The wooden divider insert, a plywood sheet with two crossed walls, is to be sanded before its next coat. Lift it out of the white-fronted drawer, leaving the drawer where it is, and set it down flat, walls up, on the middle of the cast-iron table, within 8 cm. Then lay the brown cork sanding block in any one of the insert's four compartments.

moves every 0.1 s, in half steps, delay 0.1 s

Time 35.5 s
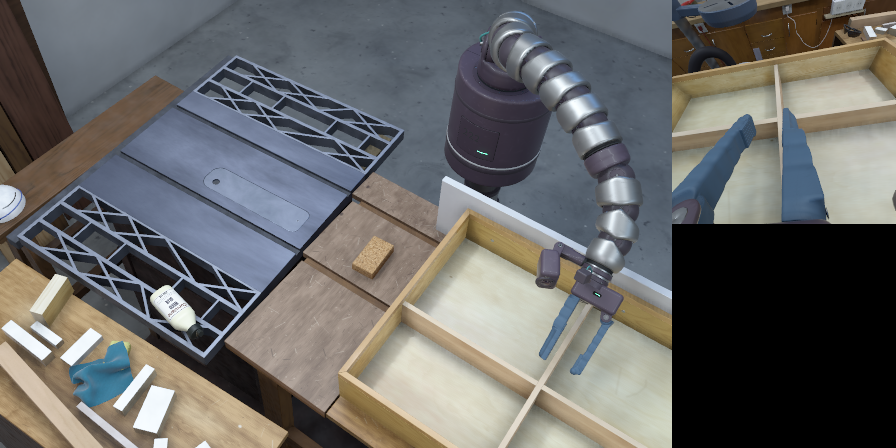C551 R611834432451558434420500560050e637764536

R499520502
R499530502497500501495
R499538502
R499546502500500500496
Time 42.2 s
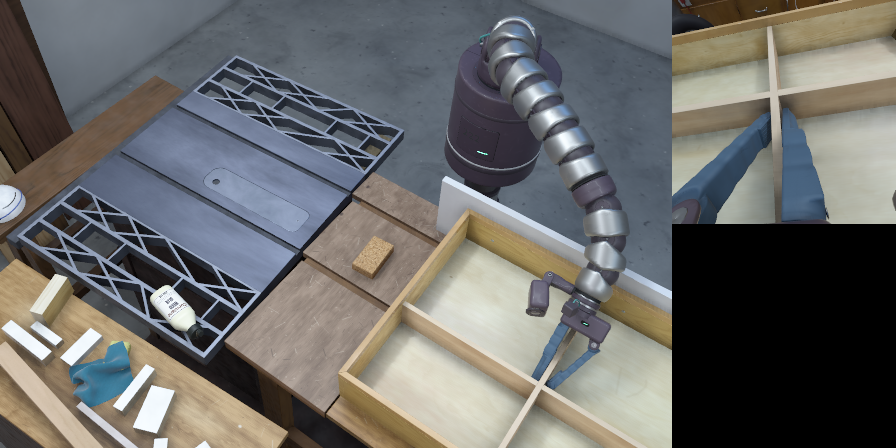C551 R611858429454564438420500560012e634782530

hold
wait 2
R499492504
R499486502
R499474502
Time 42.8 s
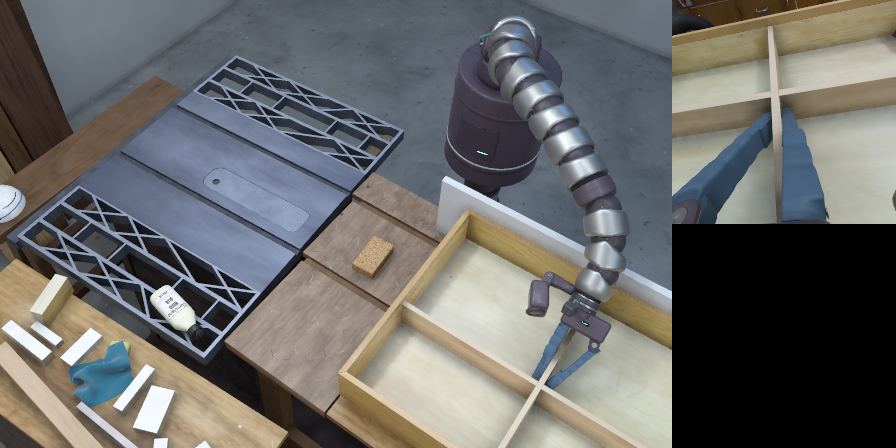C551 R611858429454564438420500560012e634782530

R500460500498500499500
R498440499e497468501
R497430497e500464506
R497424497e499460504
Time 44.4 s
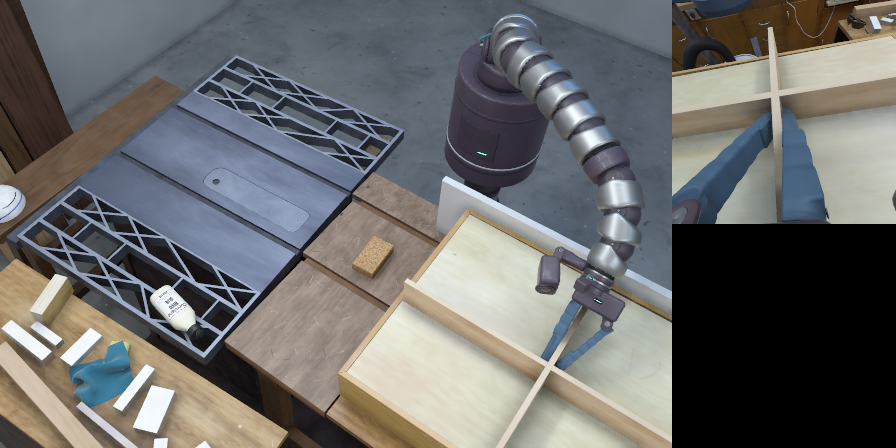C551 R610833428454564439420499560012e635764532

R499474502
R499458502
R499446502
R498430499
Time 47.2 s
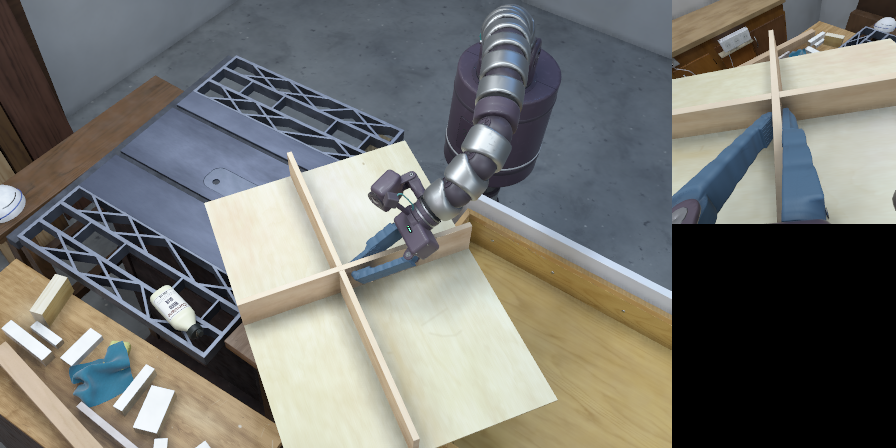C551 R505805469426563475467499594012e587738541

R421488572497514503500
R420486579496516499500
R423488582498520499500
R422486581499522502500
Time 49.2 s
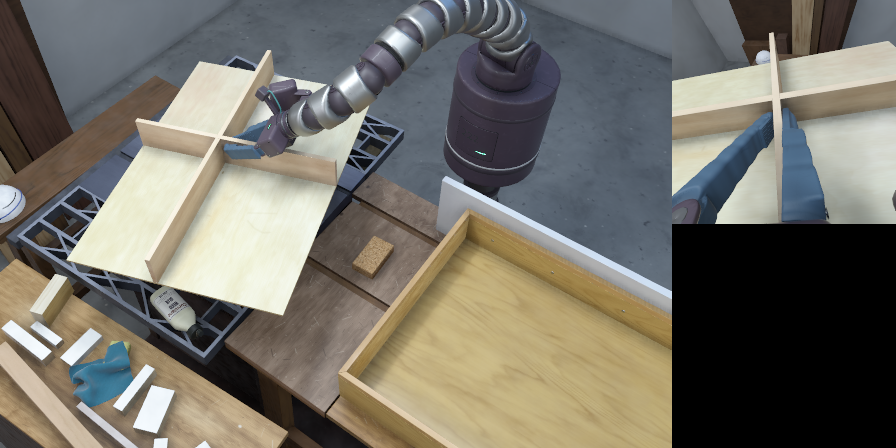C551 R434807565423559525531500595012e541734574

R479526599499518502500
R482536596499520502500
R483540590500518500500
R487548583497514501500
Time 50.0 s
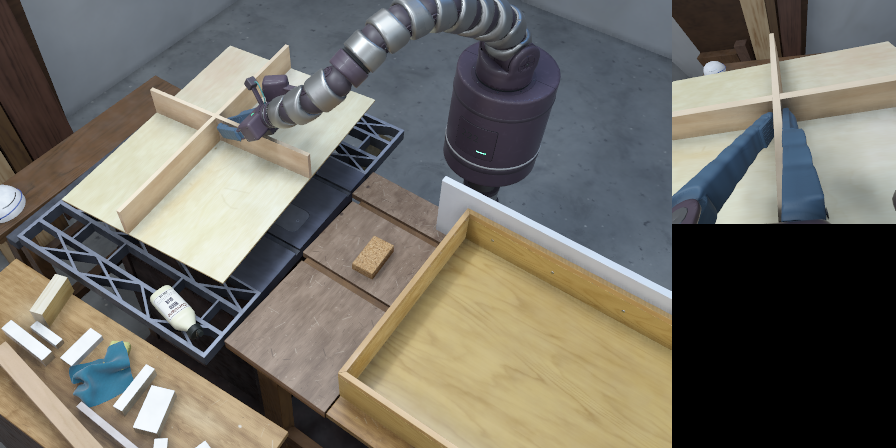C551 R425831606432559544553499585012e524747589

R501562541499504502500
R503554525497502501500
R506546517
R508538507500504500500
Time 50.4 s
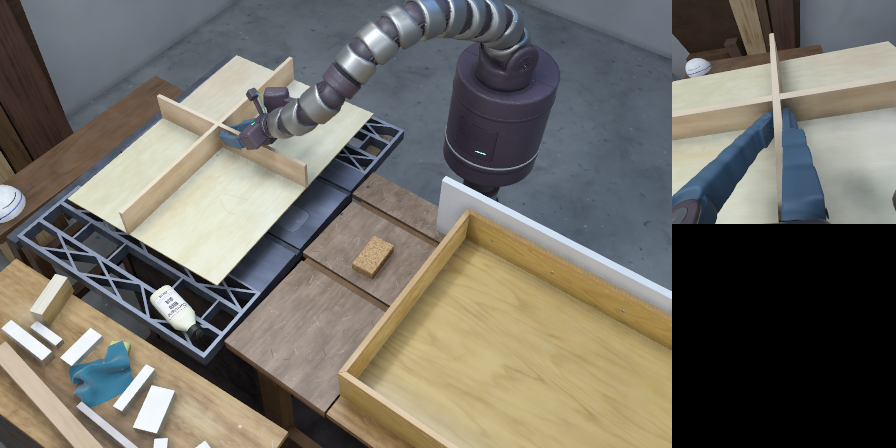C551 R424846614432558545555501583011e519758592

R505528498
R504510491
R504500495
hold
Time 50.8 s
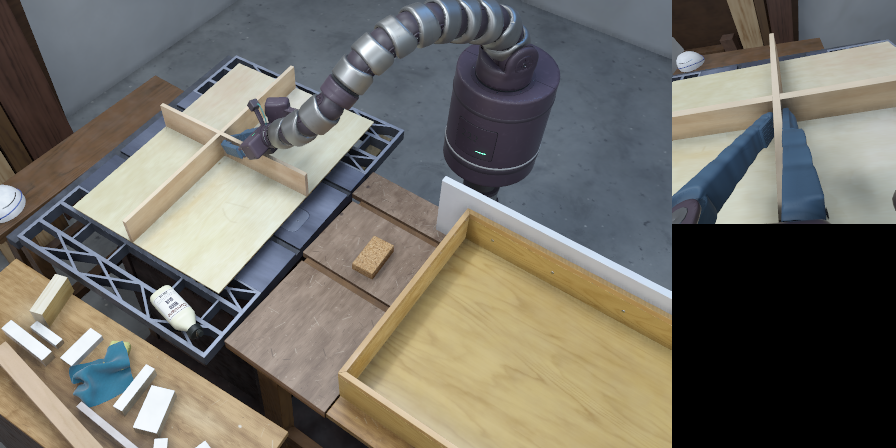C551 R424854614432558545555500584012e517766592

hold
hold
hold
R506488502
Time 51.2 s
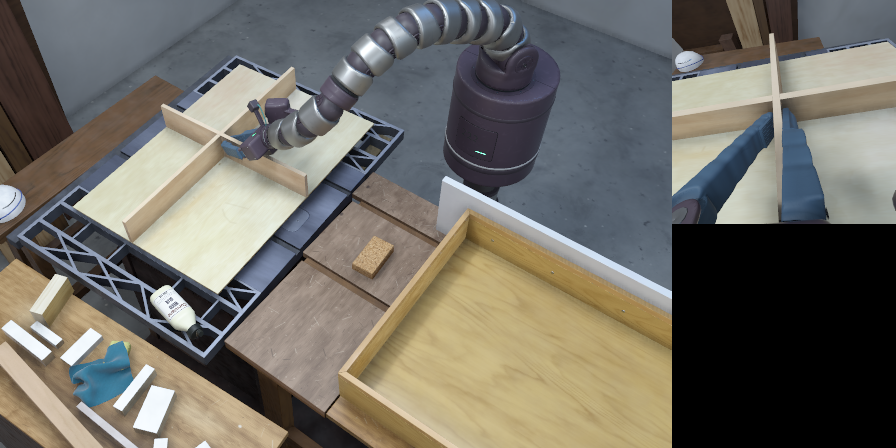C551 R424855614432558545555499583012e517766591

R505492504
R503498497
R501498492
R505498498
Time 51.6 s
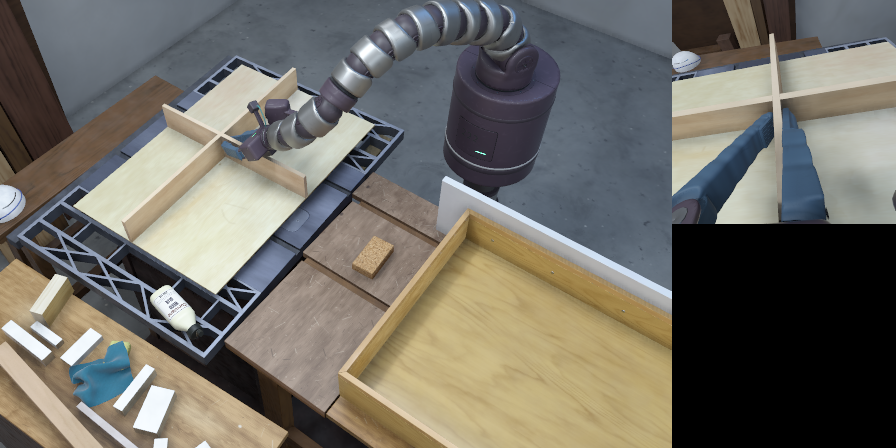C551 R424856615433558546556499583012e517768591

R506498502499502502500
R506500502
R502502494
R505500493
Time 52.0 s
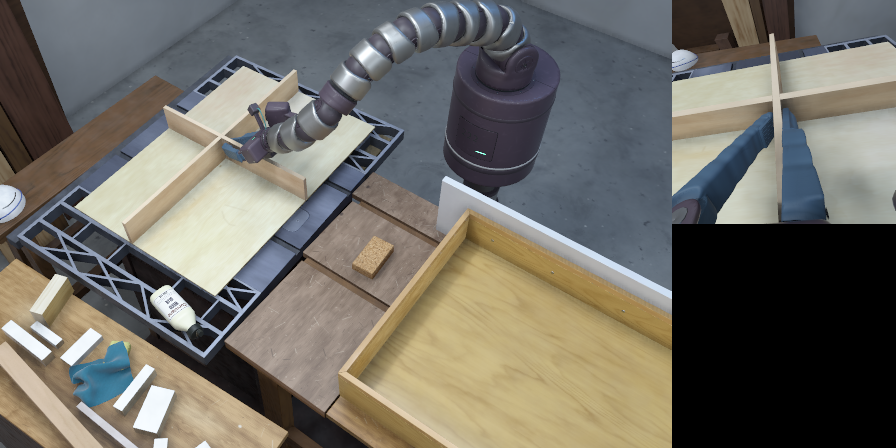C551 R424859615433558547557499582012e516770591

R506498502499500502500
R505498504
R505502498
R506500496
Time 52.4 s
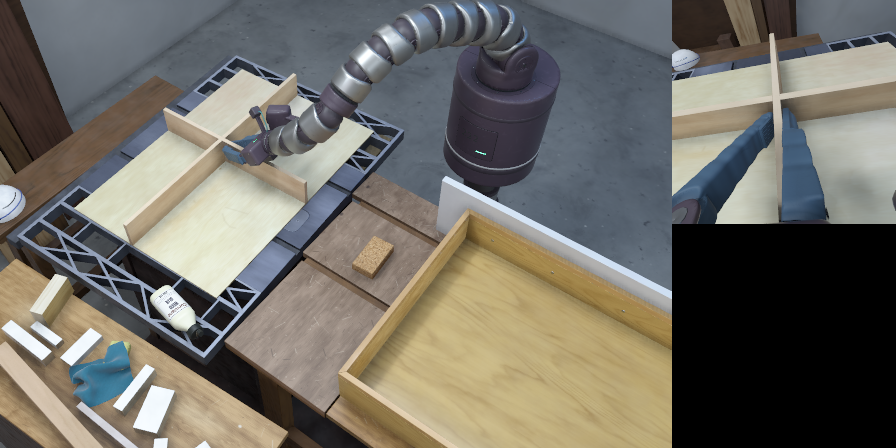C551 R424861615432557547557500582012e516772591

R505504498
R505508498
R504490500500500500500
hold
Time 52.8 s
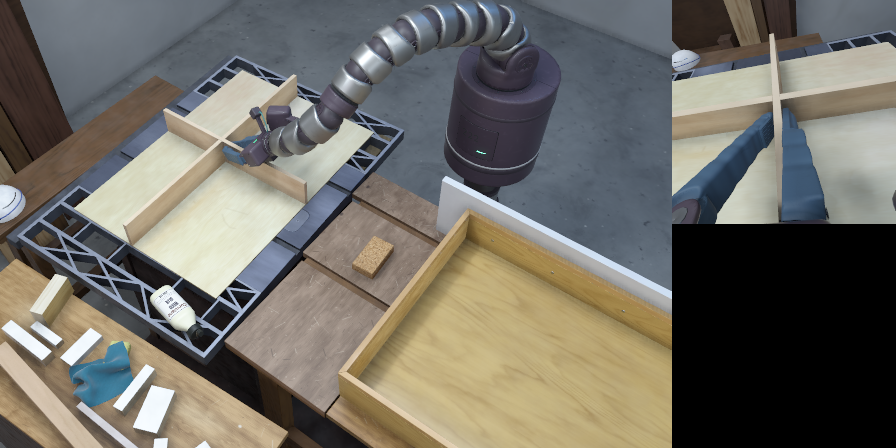C551 R424861615432557547557501582012e516773591

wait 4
R504496501500498500519
R506496502500498500528
R509492505
R512486507500498500534
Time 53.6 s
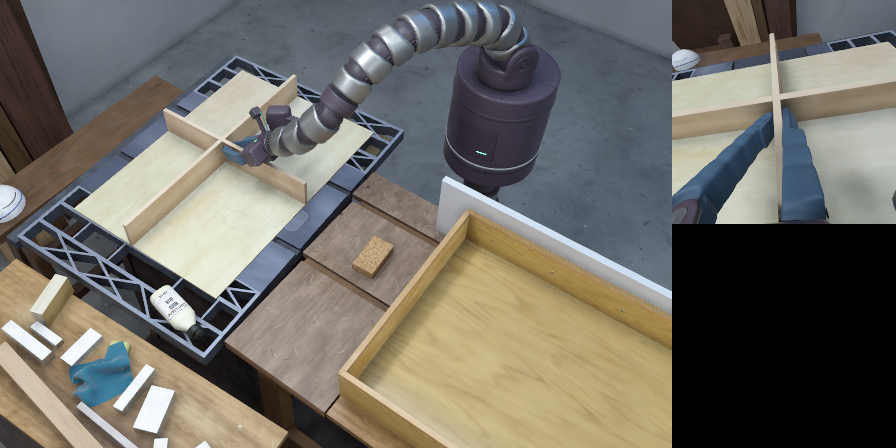C551 R424861615432557546557501582012e516772591

R516466502
R520450493501498498531
R531434482501496496500
R541424471500492496506
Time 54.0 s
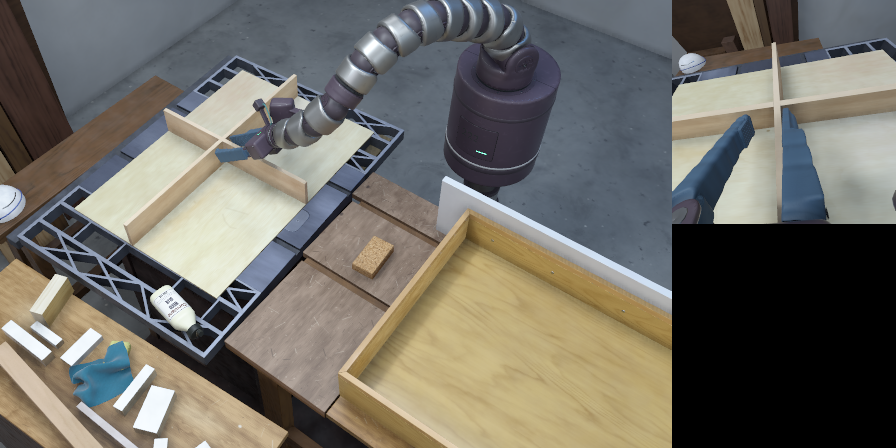C551 R427852614431557545555501584053e519765591

R553436458497484492500
R562452445494476487504
R572476431495468485500
R583492418494460483505
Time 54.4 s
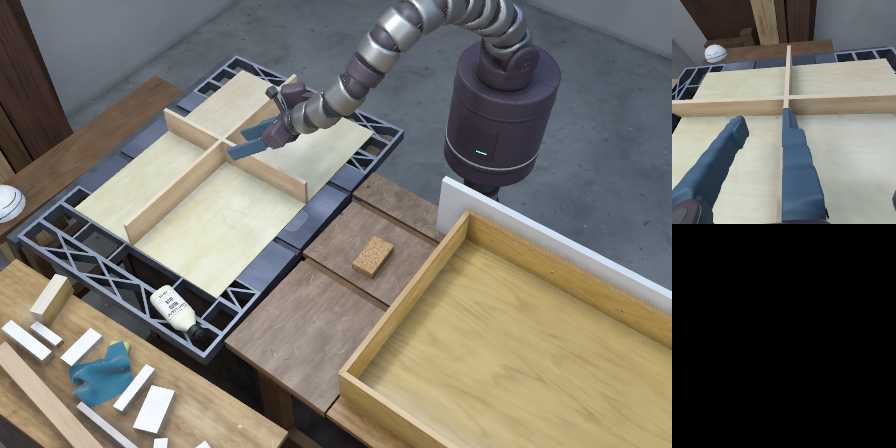C551 R439840604427561532541501591063e531748590

R592500411495454481500
R591502413497454480505
R572502431498464484500e550476492
R550500455498476489500e534486496
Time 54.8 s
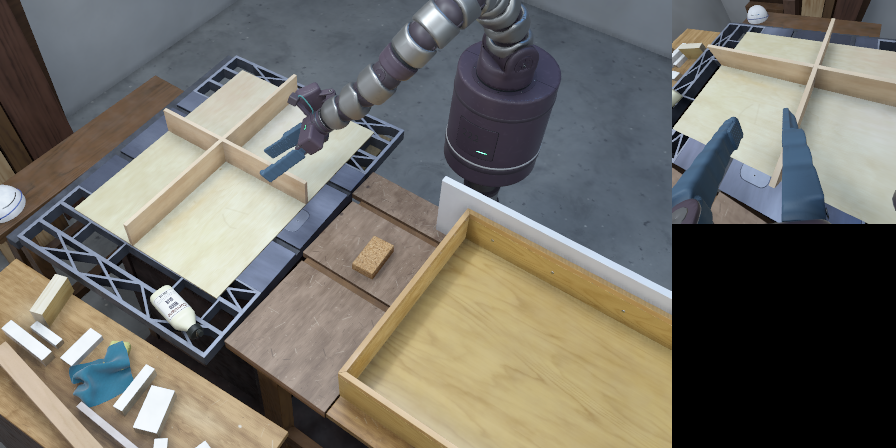C551 R458840584428569504505499600073e554740583

R542502465498482489500
R540502468497482490500e545514489
R540500468499482491500
R546500458498476493505
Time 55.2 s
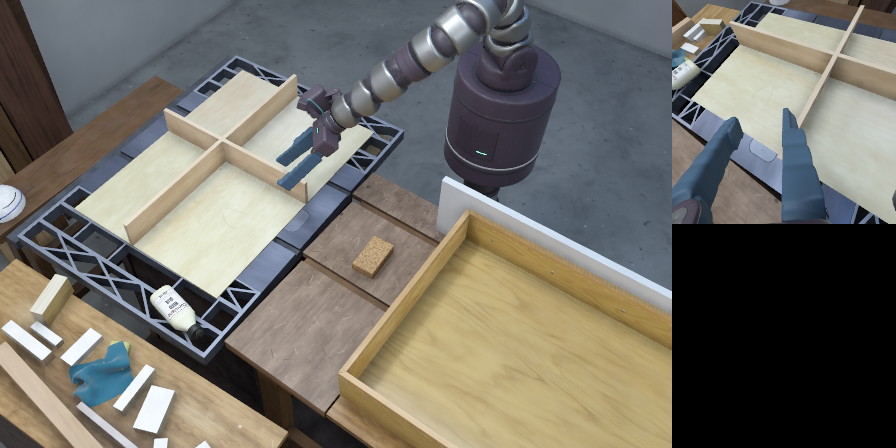C551 R465840578431572496494499600073e562742581

R559504448498470493500e561528487
R571504437500464494509
R579500428500460494500
R592504417501452496505
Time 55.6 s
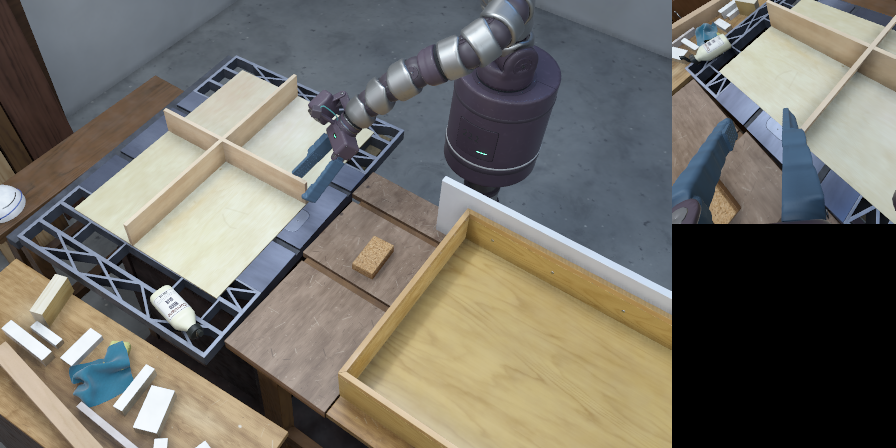C551 R477840566436574481472501596082e575748579

R601506410504446501500
R602506413503446503504e540496485
R600514414500448504500e530504484
R592524417494454504500e518514486
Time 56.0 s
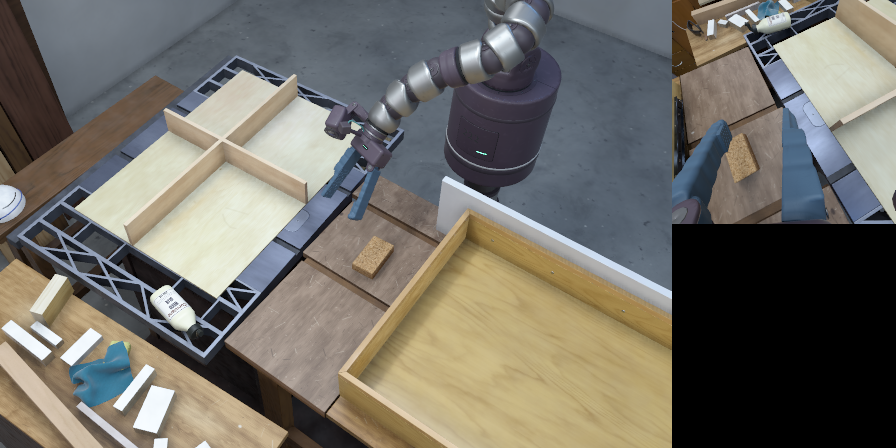C551 R497840547445572458438499579091e587749576

R578542431492460503500e499528487
R563556443492468503503
R546560460492476503500e472544483
R530558477492484503500
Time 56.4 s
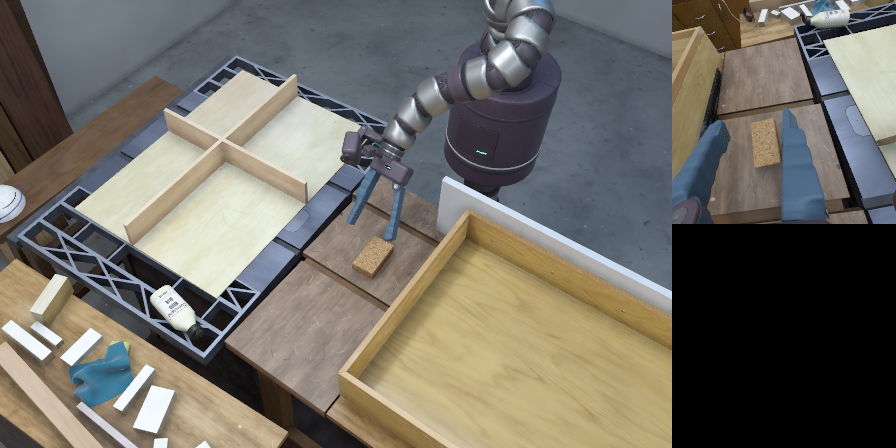C551 R513850533455566440420499559094e592758572

R515544489493492502500
R508530497496496500500
R504512500497498501500
Re451468498
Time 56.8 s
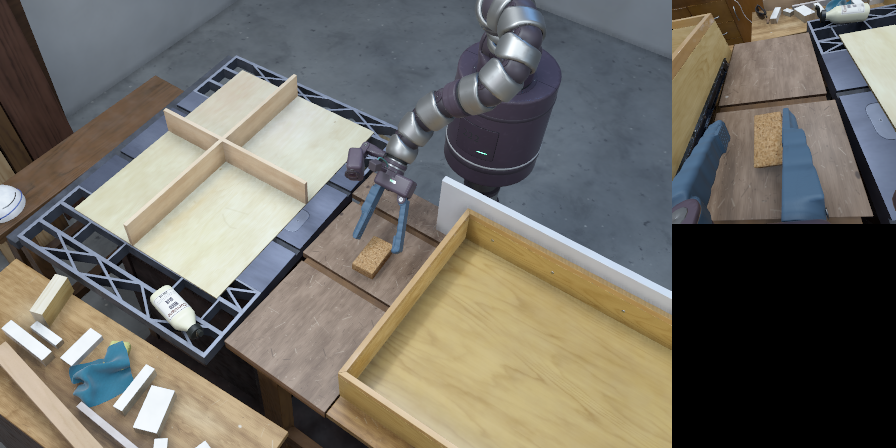C551 R515859530457562435417500556094e590768570

hold
hold
hold
R501500503
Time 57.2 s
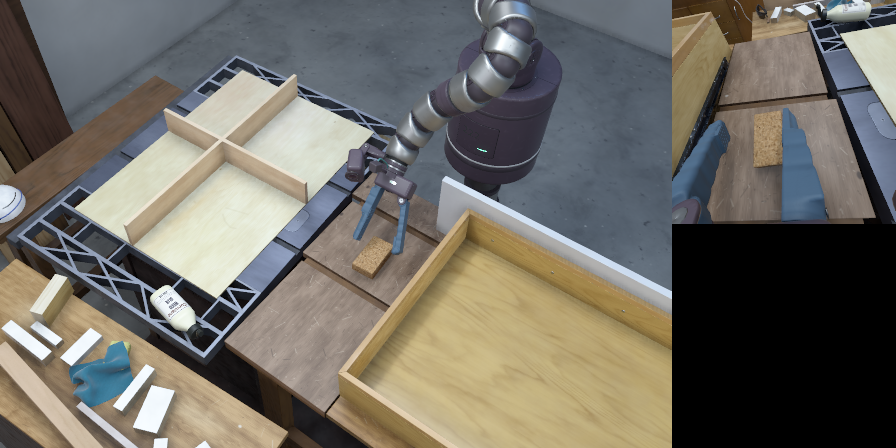C551 R515859530457562435417500555094e584764569

R500508500500500500497
R500518500e479508498
R500526500500498500500
R501532498
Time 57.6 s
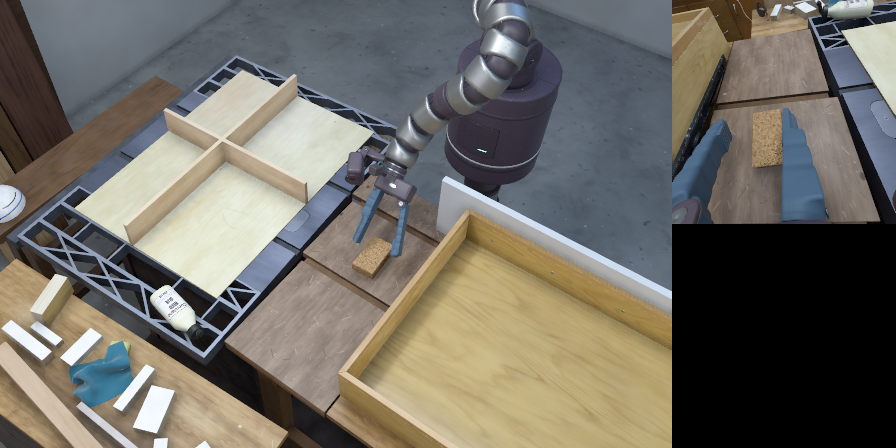C551 R515862530457562435417500555091e582765569

R503536497500498500489
R506534496e480522497
R507524494498500499493
R508510495
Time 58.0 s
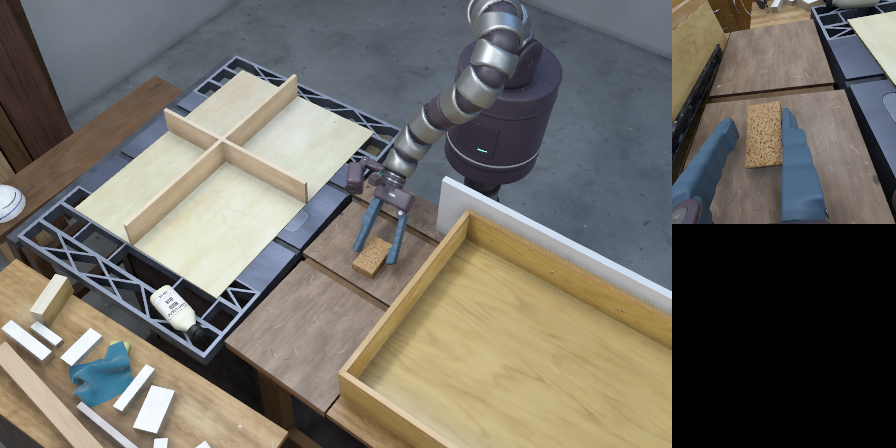C551 R515870529457562434416500555077e579772569

R509504499
hold
R502498501
R502498501501500498479
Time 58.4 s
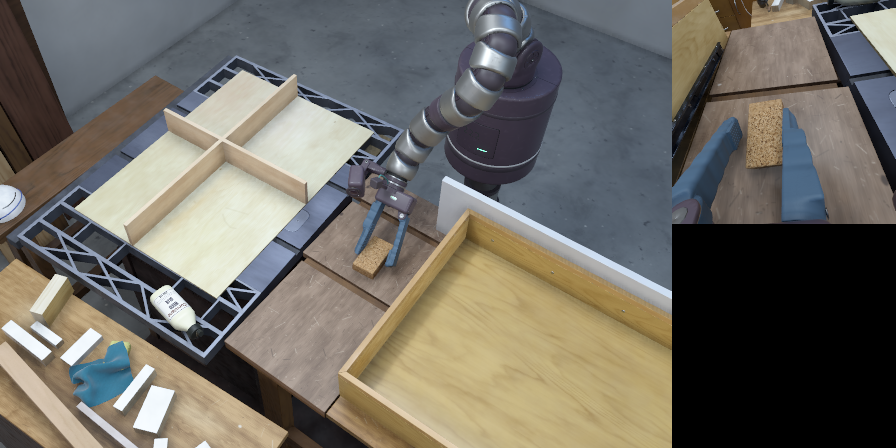C551 R516872528457562434416500555074e579773568

hold
hold
hold
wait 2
R499496502500500500490
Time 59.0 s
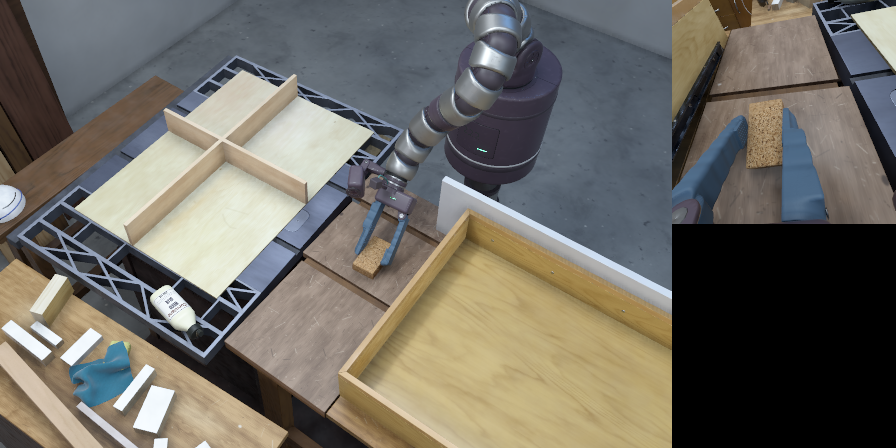C551 R516872528458562434416501555061e578773568

R499494502
R502486501
R502476501
R495458502
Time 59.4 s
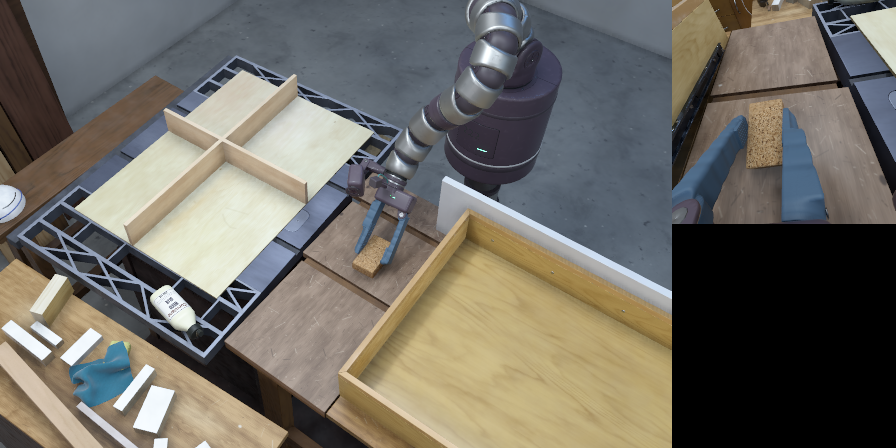C551 R516870528458563434416501554061e579772568

R483442504
R467440509499500502500
R454450514
R435468518
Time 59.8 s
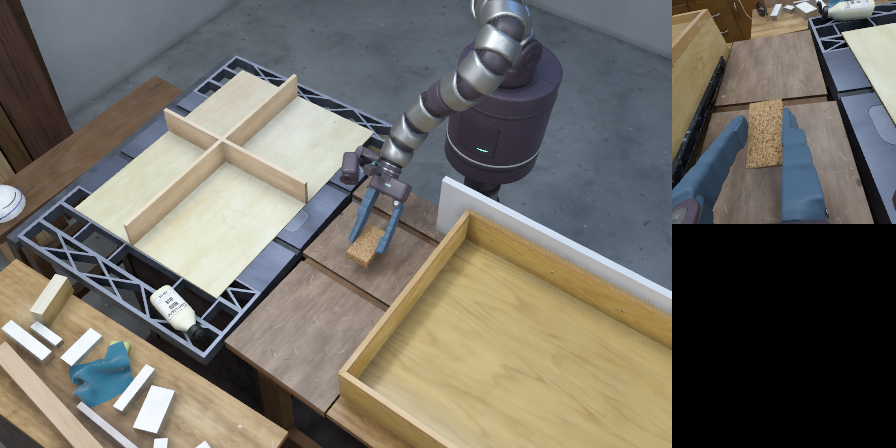C551 R511860529458563435416500554061e578763570

R422484526
R409496531e393488549
R404496532497502501500e383486558
R401498535498502499500e394494564
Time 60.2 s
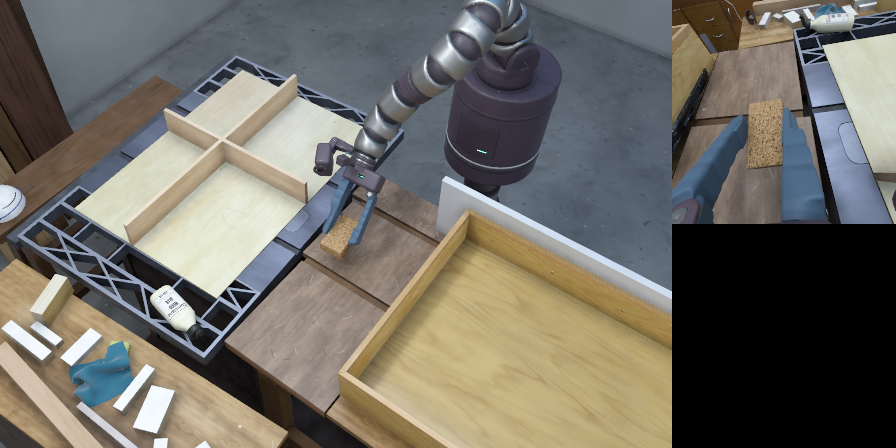C551 R493857534457563435416500555061e562759579

R402496533
R400496530
R402496533
R404496532
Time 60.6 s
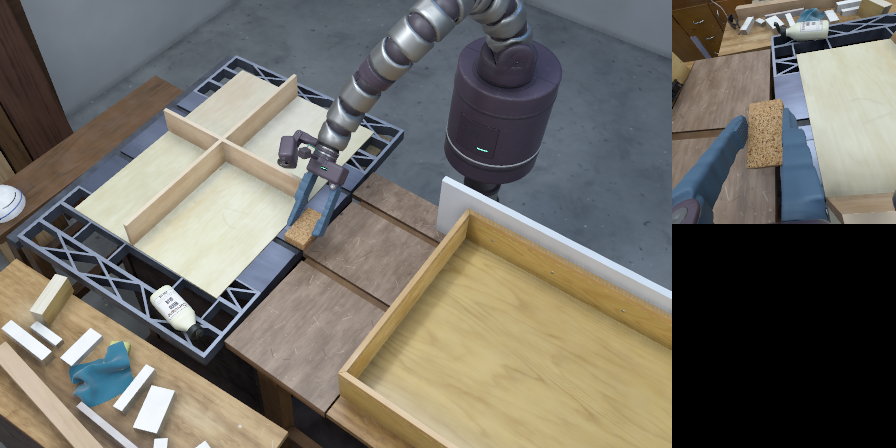C551 R470857541458563435416500554061e539758594

R400496532
R403498529
R401494528
R399494530497504503500
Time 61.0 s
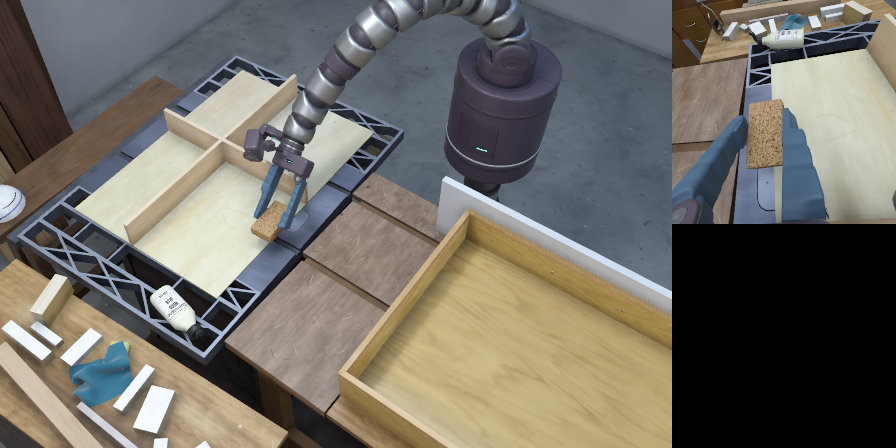C551 R448857547458564435416500554061e519761611

R397494527
R405498523
R412506524497504503500
R424518518
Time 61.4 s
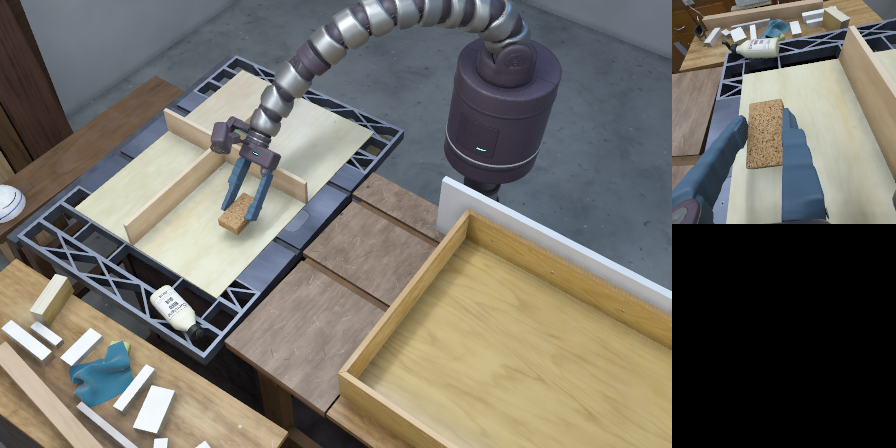C551 R426857554458564436416501555061e504768622

R442532512
R461534506
R480532501
R492530503
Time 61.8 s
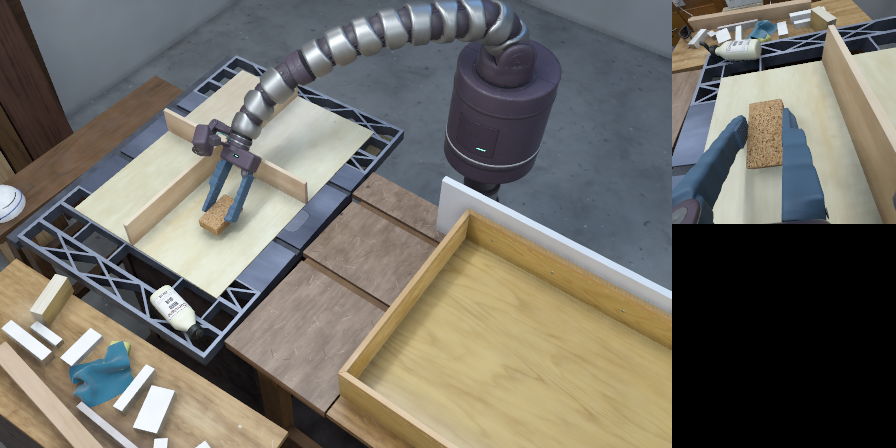C551 R414864558457563436417500556061e497783625

R501518498
R505510498499502502500
R506508500
hold
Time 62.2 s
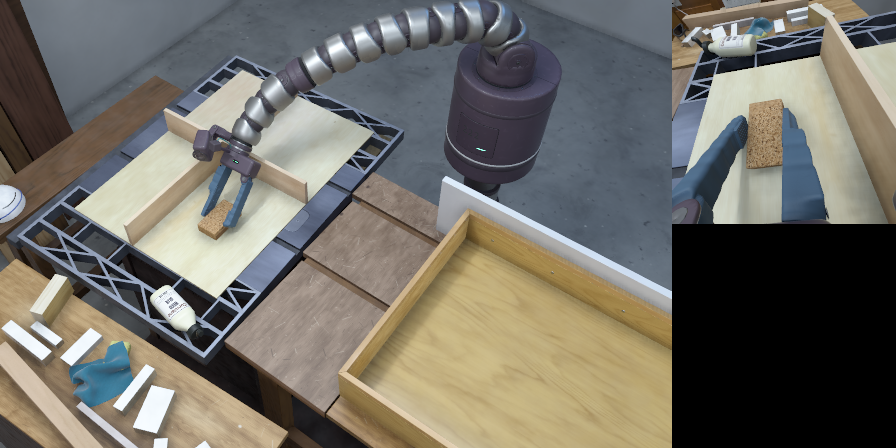C551 R413868558455562436418500557061e497789625

hold
R504500500500500500515
R502500501500500500524
R501496503
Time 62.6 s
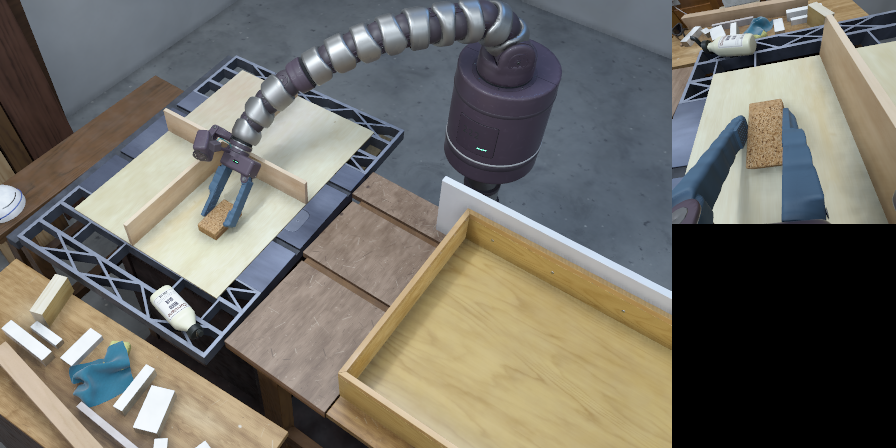C551 R413868558456563436418500557065e497789625

R500488506500500500516
R505472510
R508454512500500500504
R511430515
